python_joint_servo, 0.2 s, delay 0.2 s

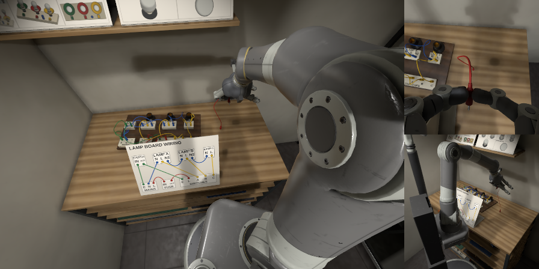R joints -65 8 -48 116 6 37 65, 582 209 368, 43 19 -88, 40 -91 0, 4, tips 0 -17 158, 30 121 160, 0 11 159, -30 126 156. Torso joints 837. Base. Head 16 55. Camera 9 176 876, 55 16 -82, 27 -96 0
arm.servo_j([-1.142, 0.142, -0.829, 2.021, 0.106, 0.640, 1.139])
arm.gripper.move(0.004)
arm.move_thumb(0.000, -0.017, 0.158)
arm.move_index(0.030, 0.121, 0.160)
arm.move_middle(0.000, 0.011, 0.159)
arm.move_ring(-0.030, 0.126, 0.156)
torso.move(0.837)
base.move(0.000, 0.000, 0.000)
head.move(0.276, 0.961)

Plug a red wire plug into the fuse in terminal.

arm.servo_j([-1.145, 0.147, -0.819, 2.014, 0.109, 0.645, 1.133])
arm.gripper.move(0.000)
arm.move_thumb(0.000, -0.008, 0.153)
arm.move_index(0.030, 0.125, 0.157)
arm.move_middle(0.000, -0.002, 0.152)
base.move(-0.002, 0.000, -0.020)
head.move(0.274, 0.961)
